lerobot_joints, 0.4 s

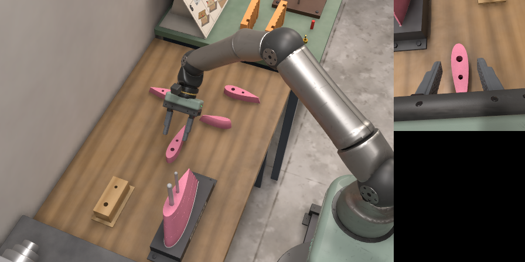R joints 28 60 9 76 36 69 46, 613 -87 829, -1 71 -71, 100 1 0, 54. Torso joints 508. Base. Camera 221 639 1985, 24 -53 -81, -92 -38 -2
{"j1.pos": 28.3, "j2.pos": 59.8, "j3.pos": 8.5, "j4.pos": 76.4, "j5.pos": 35.9, "j6.pos": 68.9, "j7.pos": 46.0, "grip.pos": 49, "t1.pos": 508.0, "forward.pos": 0.0, "left.pos": 0.0, "turn_left.pos": 0.0}

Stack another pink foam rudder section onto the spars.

{"j1.pos": 28.2, "j2.pos": 62.4, "j3.pos": 8.6, "j4.pos": 76.0, "j5.pos": 36.1, "j6.pos": 67.1, "j7.pos": 44.6, "grip.pos": 52, "t1.pos": 508.0, "forward.pos": 0.0, "left.pos": 0.0, "turn_left.pos": 0.0}
